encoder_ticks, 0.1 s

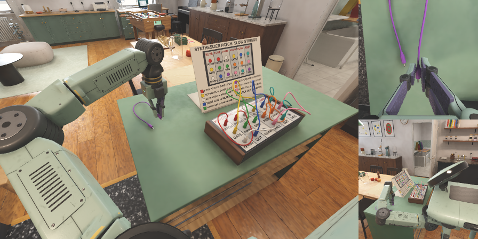R joints -32 104 79 97 74 99 -78, 702 -163 67, 0 0 -100, 17 -99 0, 11. Torso joints 584. Base. Head -26 43. Camera 231 -36 469, 66 -32 -68, -44 -90 0
1685,3232,2943,3156,2891,3174,1161,11,584,0,0,2048,1754,2535

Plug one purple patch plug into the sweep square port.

1673,3261,2882,3223,2857,3199,1232,0,584,0,0,2048,1754,2535
